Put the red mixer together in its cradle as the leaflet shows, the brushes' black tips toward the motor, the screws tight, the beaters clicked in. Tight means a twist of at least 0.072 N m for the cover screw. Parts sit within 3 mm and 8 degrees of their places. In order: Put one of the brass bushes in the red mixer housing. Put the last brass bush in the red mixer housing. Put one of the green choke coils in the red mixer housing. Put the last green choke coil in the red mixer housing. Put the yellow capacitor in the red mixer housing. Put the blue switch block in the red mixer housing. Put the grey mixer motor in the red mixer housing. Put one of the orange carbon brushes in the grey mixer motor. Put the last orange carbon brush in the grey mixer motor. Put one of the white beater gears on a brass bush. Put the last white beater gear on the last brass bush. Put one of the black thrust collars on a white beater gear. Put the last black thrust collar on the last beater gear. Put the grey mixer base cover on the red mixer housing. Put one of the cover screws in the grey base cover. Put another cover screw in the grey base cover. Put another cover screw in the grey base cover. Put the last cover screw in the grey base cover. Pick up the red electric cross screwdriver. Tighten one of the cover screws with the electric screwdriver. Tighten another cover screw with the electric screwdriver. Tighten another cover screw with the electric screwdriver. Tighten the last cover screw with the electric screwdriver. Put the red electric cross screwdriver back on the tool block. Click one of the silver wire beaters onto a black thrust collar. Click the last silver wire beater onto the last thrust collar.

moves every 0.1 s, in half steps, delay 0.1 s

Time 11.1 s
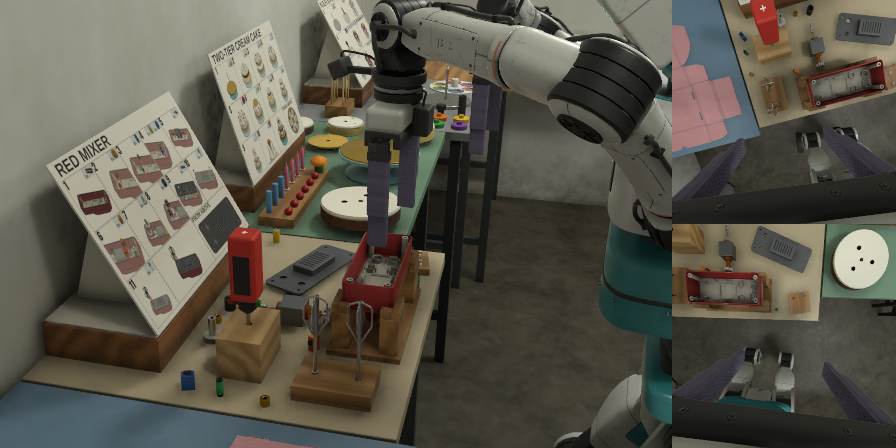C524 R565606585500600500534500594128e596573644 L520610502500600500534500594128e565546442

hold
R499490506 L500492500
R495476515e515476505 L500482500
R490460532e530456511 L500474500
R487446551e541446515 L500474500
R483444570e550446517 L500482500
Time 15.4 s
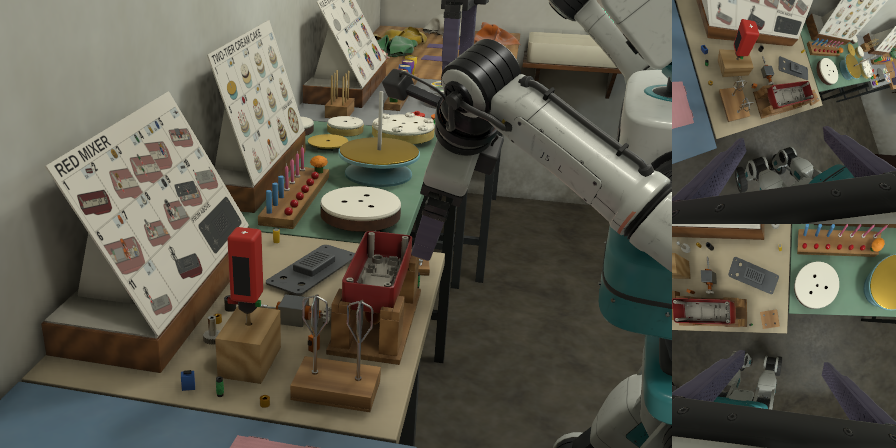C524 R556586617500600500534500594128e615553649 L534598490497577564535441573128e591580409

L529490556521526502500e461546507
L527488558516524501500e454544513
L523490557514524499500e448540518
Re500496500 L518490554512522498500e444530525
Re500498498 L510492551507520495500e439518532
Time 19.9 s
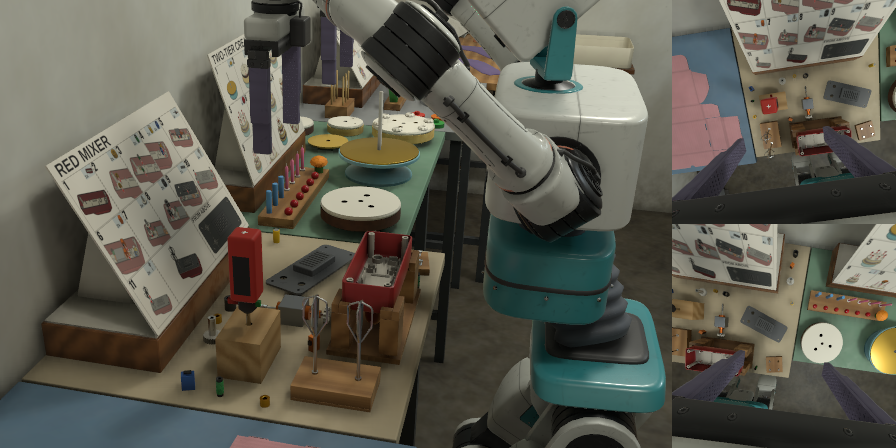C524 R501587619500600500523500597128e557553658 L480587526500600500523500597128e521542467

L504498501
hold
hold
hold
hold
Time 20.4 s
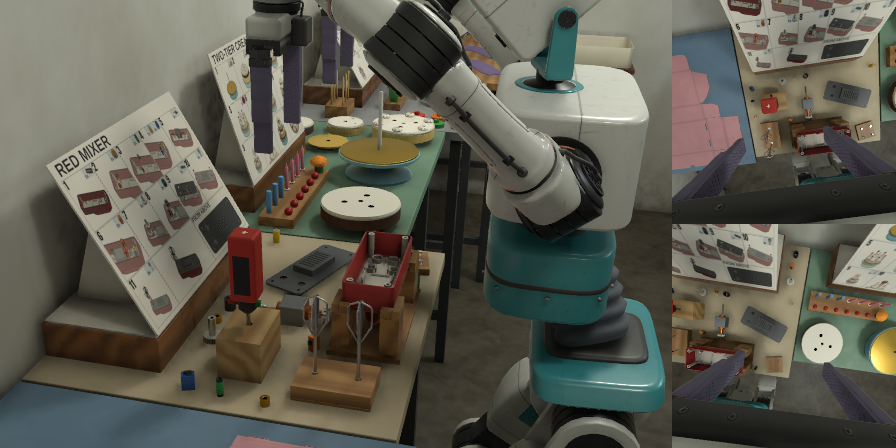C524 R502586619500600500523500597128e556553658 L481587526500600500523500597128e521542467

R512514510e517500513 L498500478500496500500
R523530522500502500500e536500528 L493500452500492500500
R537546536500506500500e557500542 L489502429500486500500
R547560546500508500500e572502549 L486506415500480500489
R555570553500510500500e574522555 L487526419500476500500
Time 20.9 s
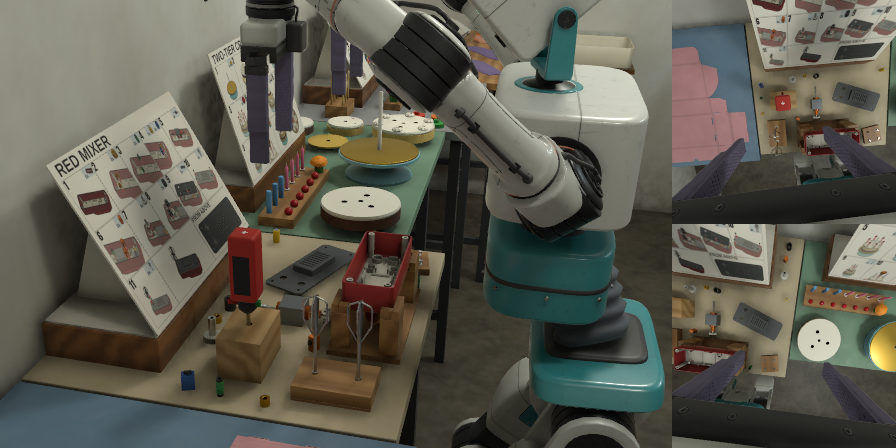C524 R509596626500600500526500597128e568553667 L478587512500600500513500599128e524545457

R557572556500512500500e568544558 L489548431500472500465
R558574558500512498500e565554555 L489574443498464500500
R557574556500512498500e566556549 L493596450498458500460
R555570553500510500500 L495610460500454498460
R552562549500508500500 L496614468500452498460
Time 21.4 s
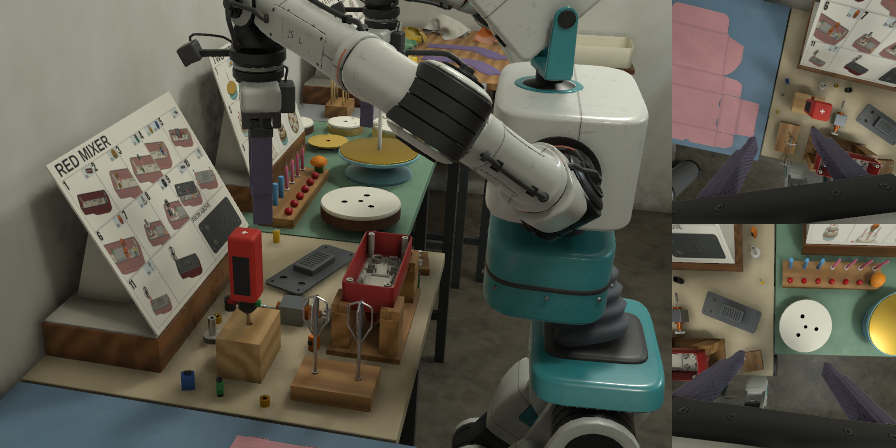C524 R523614640499600500535500593128e583564679 L476606498500600500482500598078e526553446

R540550537 L496614476500452500474
R525534526500502498500 L497614482500452500484
R512516512502502498500 L497616486500452500500e491562473
R505504503 L498618488500454500500e490564478
L498618490500458502500e491558483
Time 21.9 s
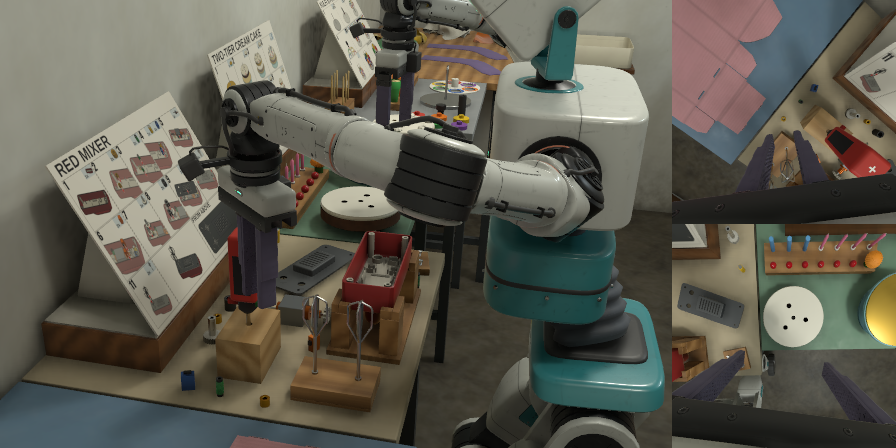C524 R531624647500600500539500592128e594575684 L475637492500600500441501580033e525567437

L499616494500462502500e490550490
L500610498502468500500
L500602498502476500500
L500580498500486502500e490538500
L500554500500492502500e494530499
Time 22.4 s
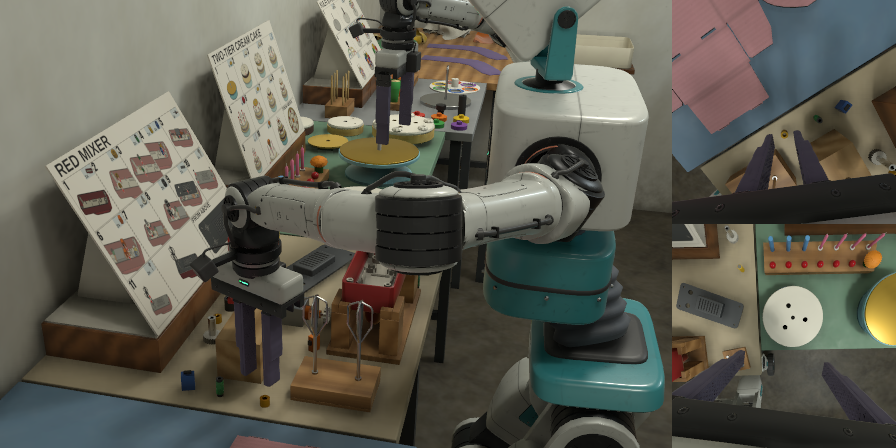C524 R531624647500600500539500592128e593575684 L475669491500600500419500559033e521582435

L500526500
hold
hold
hold
hold
L500512500
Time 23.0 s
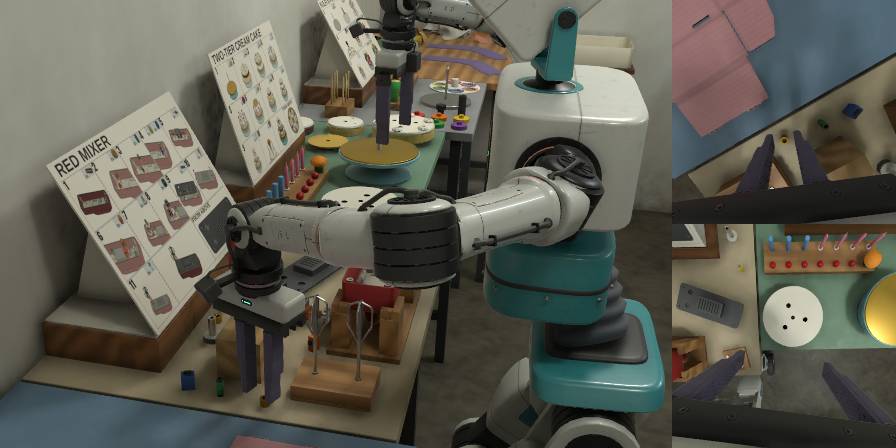C524 R531624647500600500539500592128e593575684 L475672491500600500418500557033e521584435

L502522502
L502526502
L500520502
L500512500
hold
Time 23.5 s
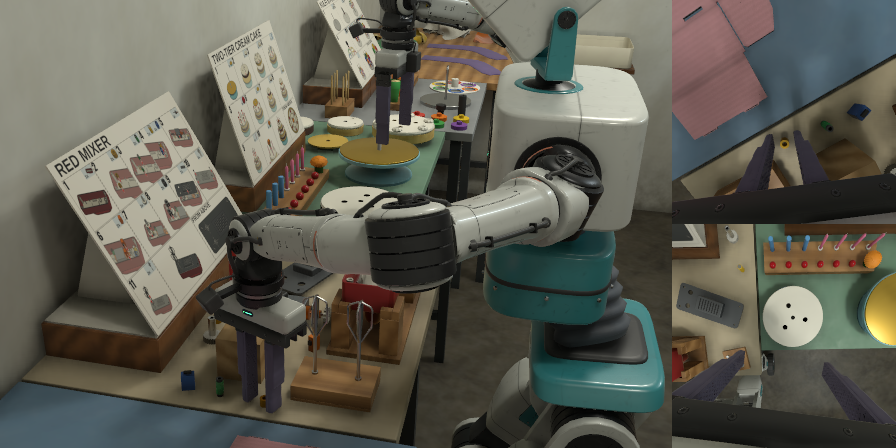C524 R531624647500600500539500592128e593575684 L475677491500600500418500558033e520585436

hold
L498500500500500500467
hold
L500500500
hold
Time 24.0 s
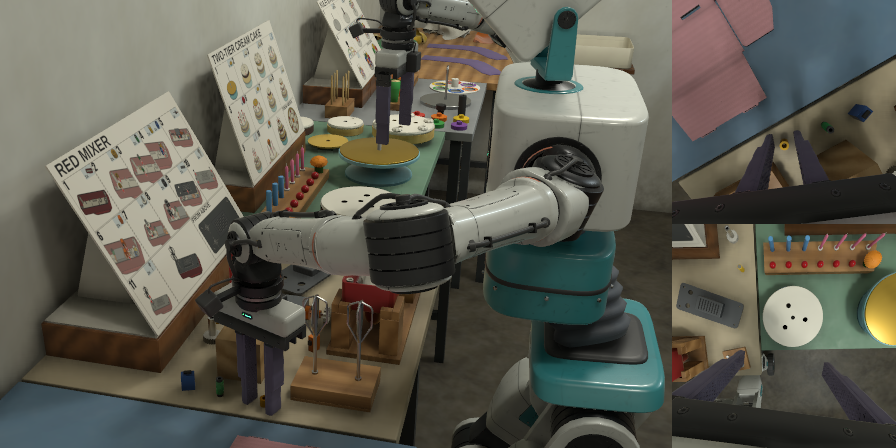C524 R531624647500600500539500592128e593575684 L475678491500600500418500558014e520585436

hold
hold
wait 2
L500476500
L500448500
L500418500
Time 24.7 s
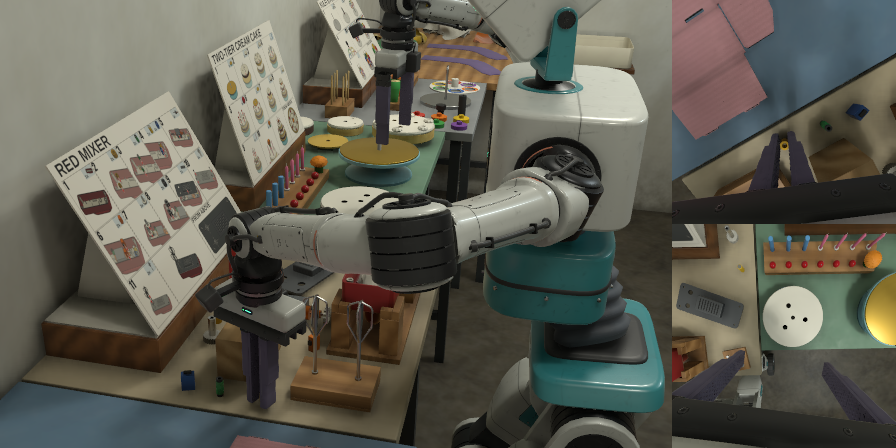C524 R531624647500600500539500592128e593575684 L475672491499600500418499558014e521584435

L502396502
L503384504e512464498
L505382505500502498500e507460505
L512390510500510498500e505462507
L520406519498520498500e502466510
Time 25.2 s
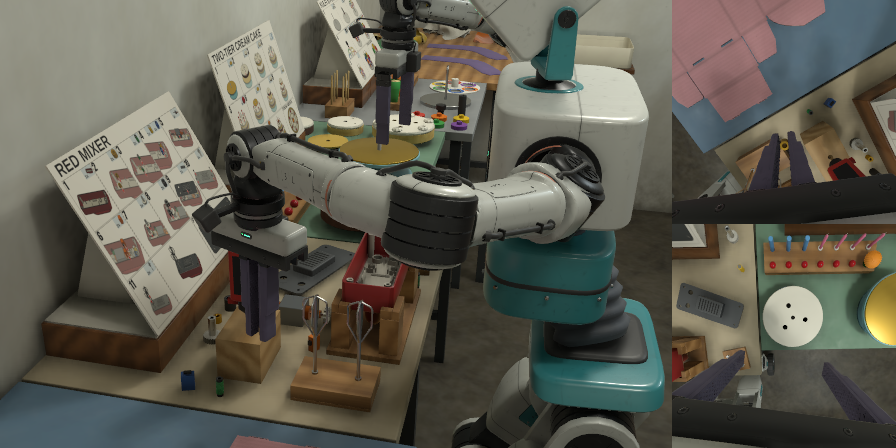C524 R531624647500600500539500592128e593575684 L476645492500600501419499559014e524577434

L533432533498530498500
L547456546500538498500
L565478563500554500500
L575492575500570500500
L580500579500576498500e478476533
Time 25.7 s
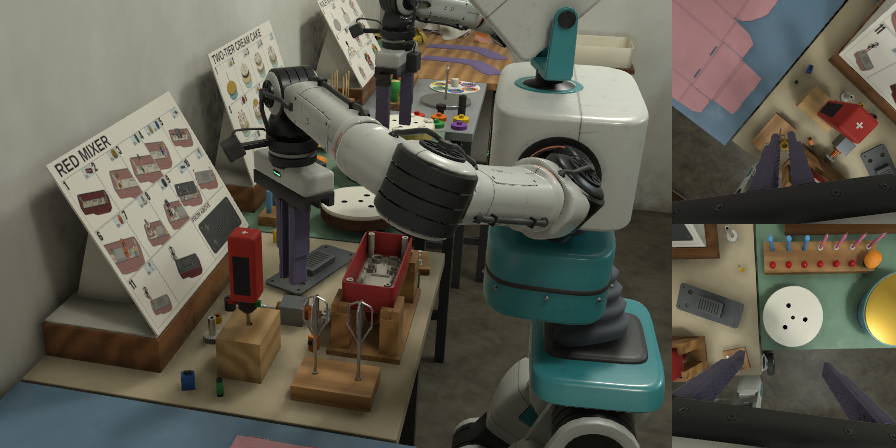C524 R531624647500600500539500592128e593575684 L489631505499600499447500585014e523570437

L578506577502578498500e476476537
L575512575502580498500
L577520575502578498500
L575532573502574498500
L570544570502568498500
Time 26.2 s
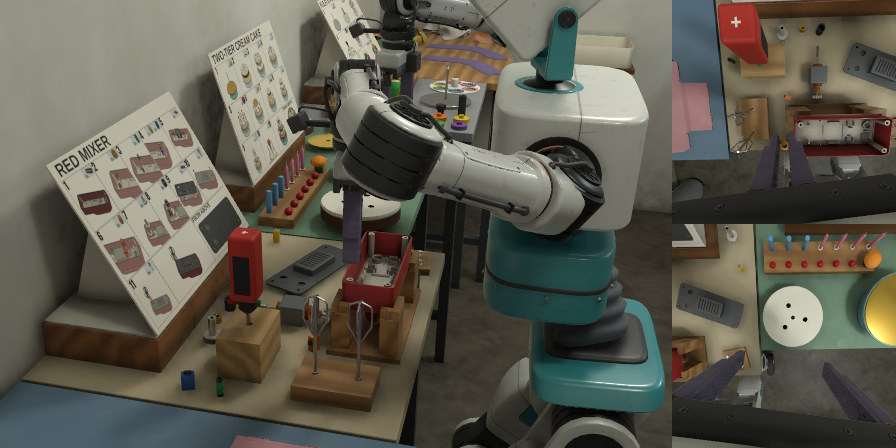C524 R531624647500600500539500592128e593575684 L509634525499600499518501598014e515565449

L553556553502552498500e464504558
L533562533502536500500e473514540
L513560516504524499500e481522520
L503550506502514500500e485526507
L500528500e492514501
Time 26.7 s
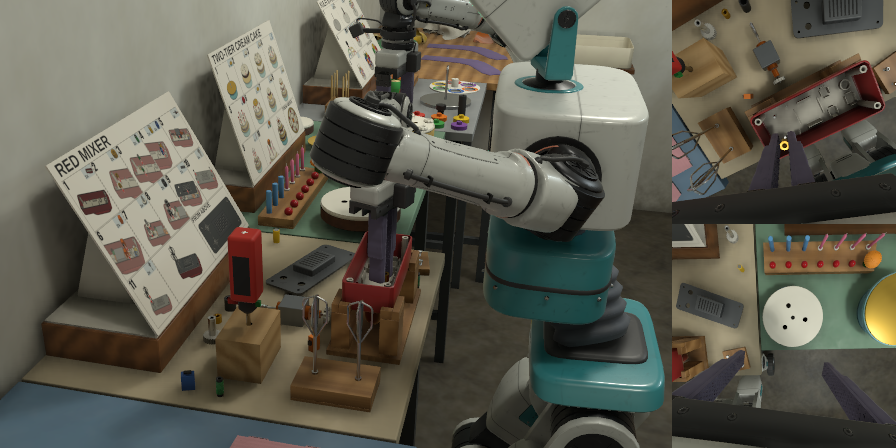C524 R531624647500600500539500592128e593575684 L519650535500600500555500584014e506568463

hold
L500500500
hold
hold
L500500502
L499502504
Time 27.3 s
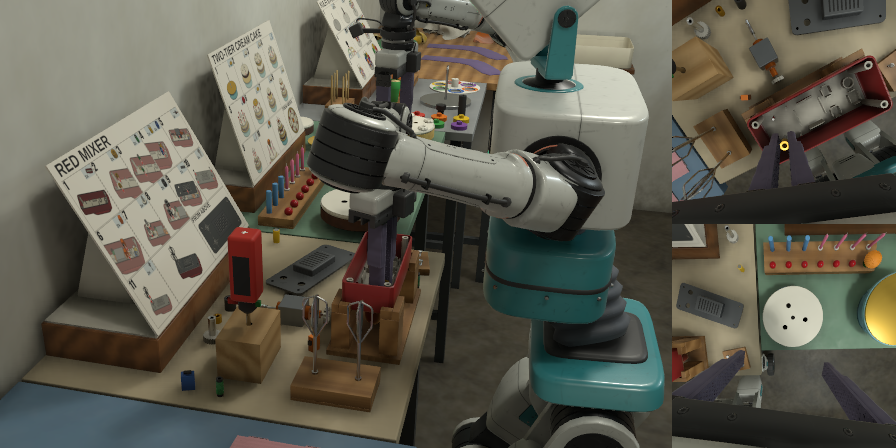C524 R531624647500600500539500592128e593575684 L519651535500600500555500584014e505569463

L498504502
L500508500
L500510500502502500500
L500510500
L500510500500500500500
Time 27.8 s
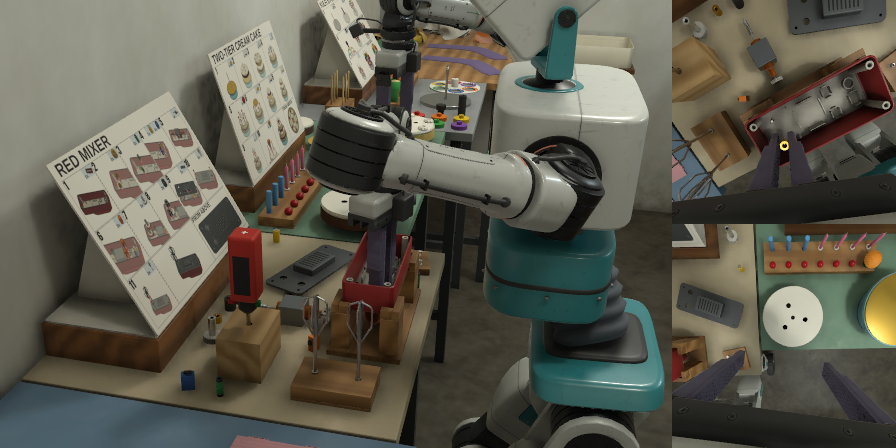C524 R531624647500600500539500592128e593575684 L519653535500600500555500583014e505569463

L500510500
L500510500
L500510500
L500512500
L500512500
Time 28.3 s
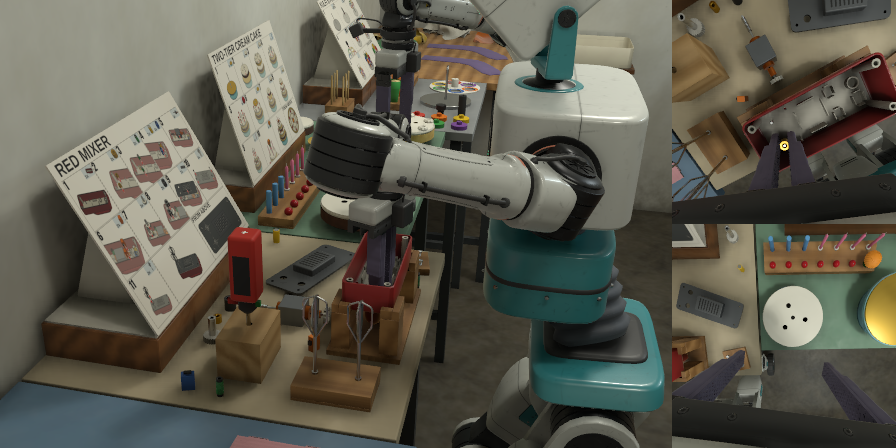C524 R531624647500600500539500592128e593575684 L519656535500600500555500583014e504571464

L500510500
L500508500
L500506500
hold
hold
L500500500
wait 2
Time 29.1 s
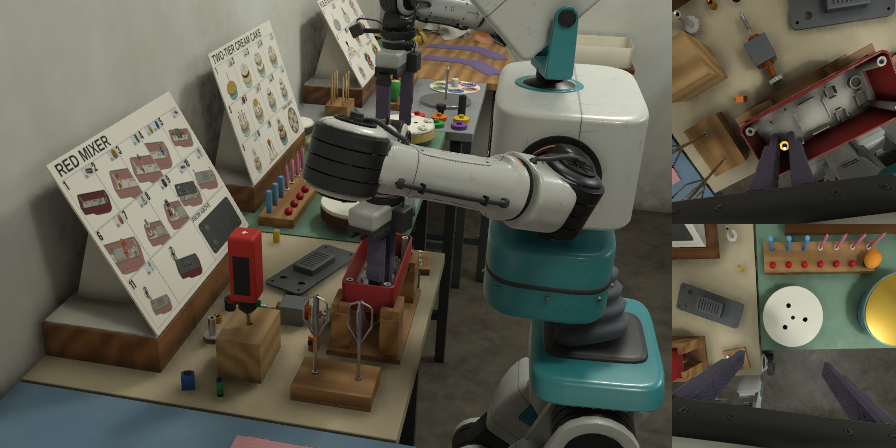C524 R531624647500600500539500592128e593575684 L519658535500600500555500583014e504572464

hold
L500500500500500500514
L500500500500500500505
hold
hold
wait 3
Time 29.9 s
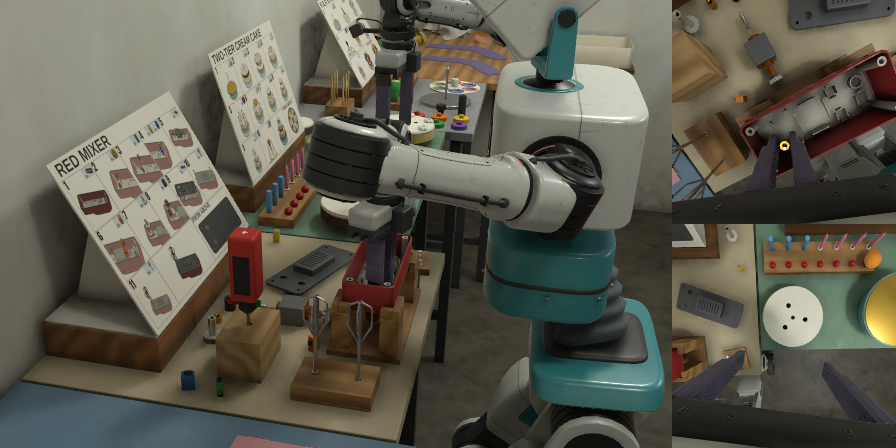C524 R531624647500600500539500592128e593575684 L519658535500600500555500583019e504572464

hold
L500492500
L500476500
L497456505
L487442515500498500500
L469438528500496500504
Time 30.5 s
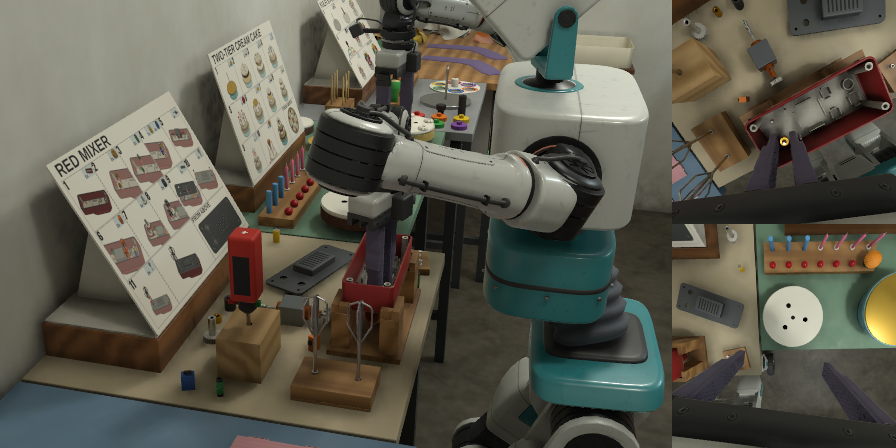C524 R531624647500600500539500592128e593575684 L519651536500600500555500583019e505570463

L445442543500494500500
L427450555500494498500e492480546
L413464559500492500500
L403476555500492502505
L396488544500490502500
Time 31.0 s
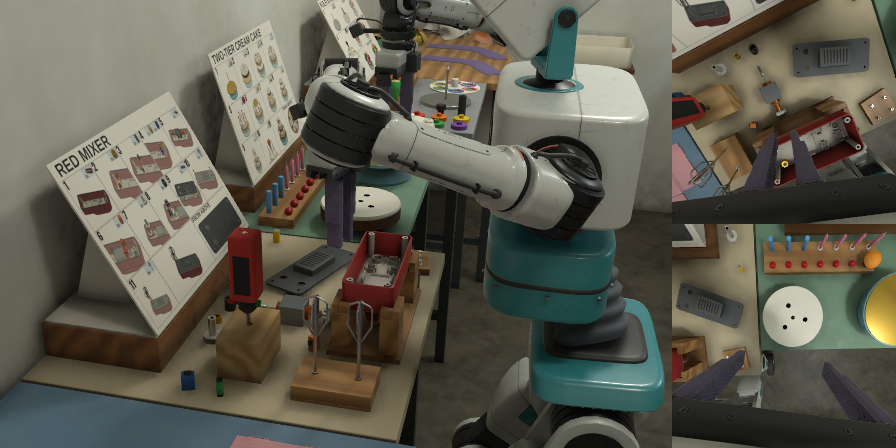C524 R531624647500600500539500592128e593575684 L498637550501600500549500587028e503565476

L390502531500490500504e486514543
L387518515500490502500e486520535
L388534501500490502500e487528527
L394550488501490504500
L403564482501490504500
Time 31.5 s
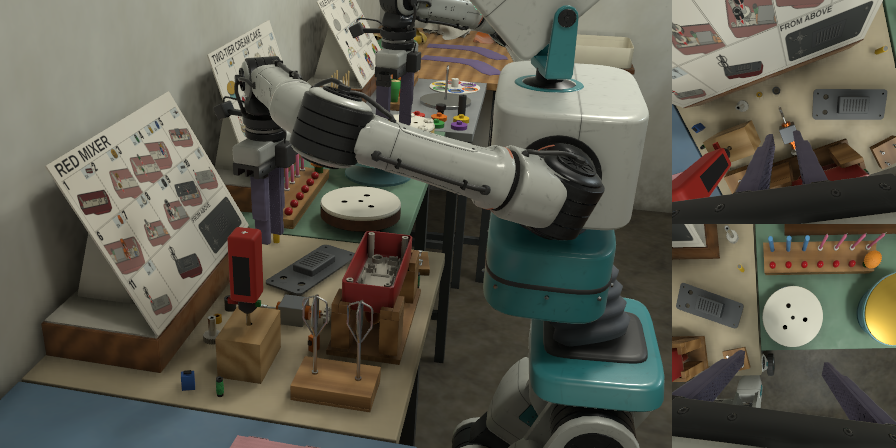C524 R531624647500600500539500592128e593575684 L471641554502600500542500591032e499570484

L417580481500492502500
L435594482500494502504
L457602486501494504500e490548510
L476594490
L489572496500498502497
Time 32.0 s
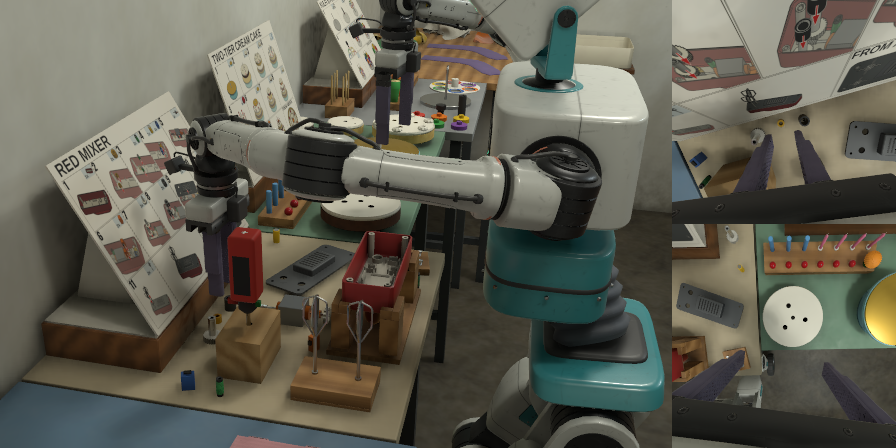C524 R531624647500600500539500592128e593575684 L454666550501600500535499594036e496585489

L498548498
L500522498
hold
L500500500
hold
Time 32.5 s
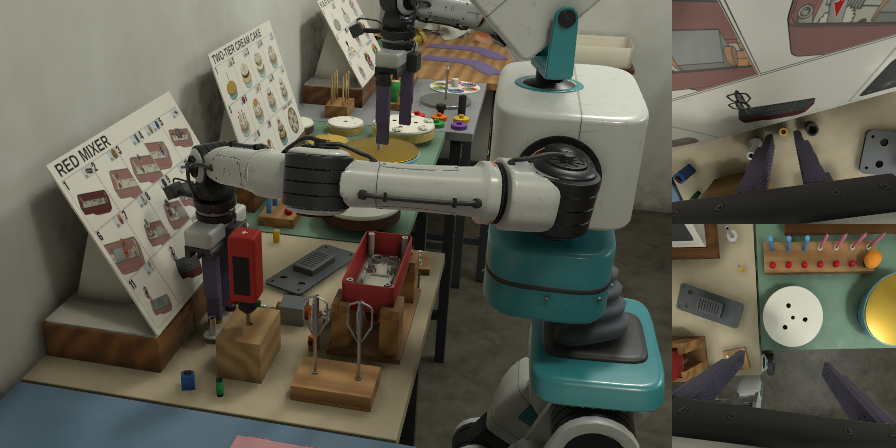C524 R531624647500600500539500592128e593575684 L453673549500600500535499594033e495589489

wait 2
L500512500498498500500
L500522500
L498524500
L498520500
hold
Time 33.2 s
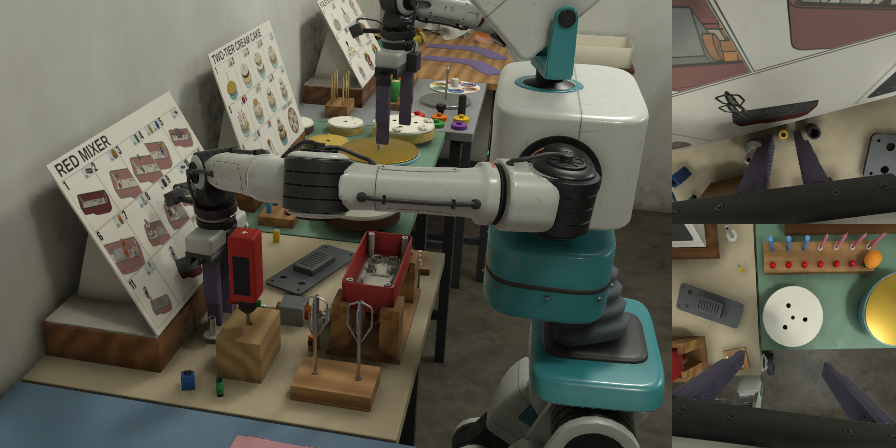C524 R531624647500600500539500592128e593575684 L453676549500600499534500594033e495590490

hold
L500500500
L500500500500500502467
hold
L500500500500500500500
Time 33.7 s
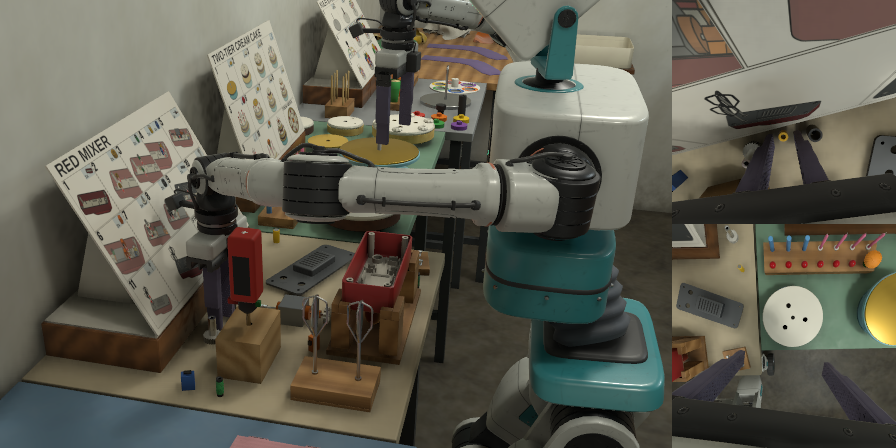C524 R531624647500600500539500592128e593575684 L453678550499600500534500594020e495591490

hold
hold
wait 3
L500480500
L500454500502498500500
L502424500502490500500e502458491
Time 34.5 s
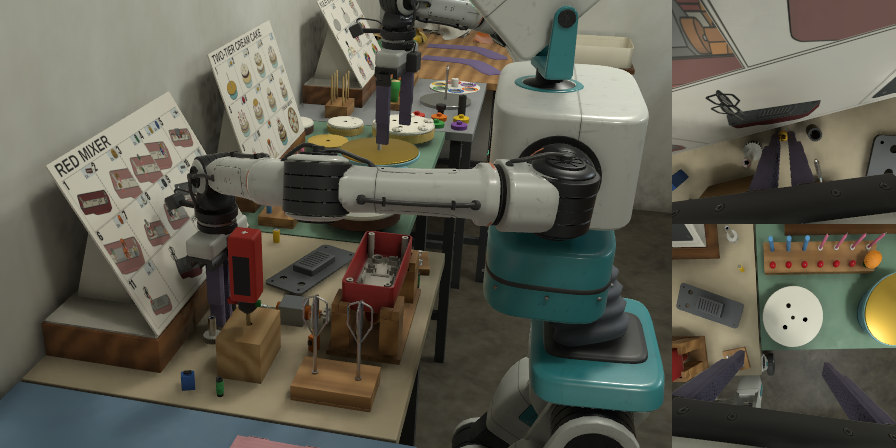C524 R531624647500600500539500592128e593575684 L453676550500600500534501594013e495591490

L508406499500484500500e506444491
L523400494500480498500e510442480
L541404490500476498500e513444471
L561414487500472498500
L580424483500472498500
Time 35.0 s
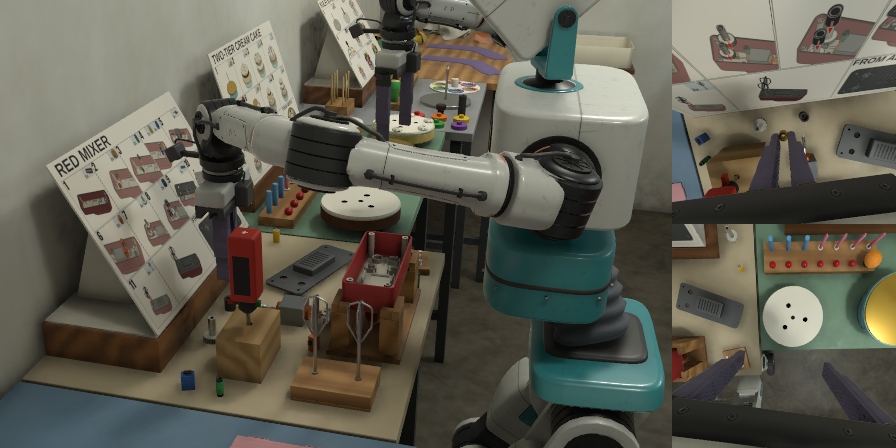C524 R531624647500600500539500592128e593575684 L460650548499600500517500599013e498574482

L594442480500472498500
L604458478500472498500e525460450
L610476477500476498500e526466454
L614488476499482496500e523476459
L613498475499488496500e520484464
